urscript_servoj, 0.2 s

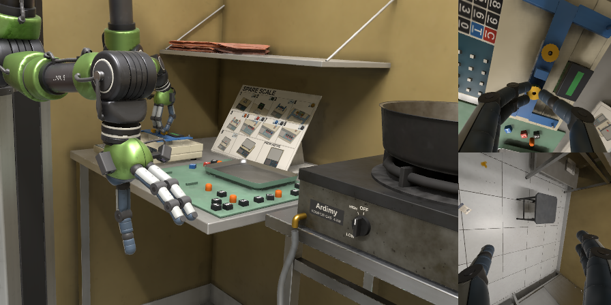R joints 35 -22 118 0 -100 0, 336 -398 148, 48 -34 -81, 66 -47 58, 126, tips 0 -75 146, 12 74 147, -12 74 147. L joints 91 3 89 22 -58 144, 107 681 111, -1 -1 -100, 49 87 -1, 12, tips 0 15 144, 12 -14 146, -12 -14 146. Torso joints 844. Base. Camera 498 -1076 423, -8 97 -21, 99 9 5
servoj([0.6079, -0.3885, 2.0580, 0.0024, -1.7427, 0.0068]) # right
rq_move(0) # right
set_thumb([0.000, -0.075, 0.146]) # right
set_index([0.012, 0.074, 0.147]) # right
set_middle([-0.012, 0.074, 0.147]) # right
servoj([1.5879, 0.0504, 1.5498, 0.3862, -1.0145, 2.5068]) # left
rq_move(231) # left
set_thumb([0.000, 0.015, 0.144]) # left
set_index([0.012, -0.014, 0.146]) # left
set_middle([-0.012, -0.014, 0.146]) # left
set_torso([0.844])
set_base([0.000, 0.000, 0.0000])

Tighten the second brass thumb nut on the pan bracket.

servoj([0.6066, -0.3884, 2.0582, 0.0020, -1.7426, 0.0081]) # right
servoj([1.6575, 0.1470, 1.4292, 0.6732, -1.3795, 1.8164]) # left
rq_move(255) # left
set_thumb([0.000, 0.012, 0.143]) # left
set_index([0.012, -0.011, 0.145]) # left
set_middle([-0.012, -0.012, 0.145]) # left
set_base([0.000, 0.000, -0.0002])
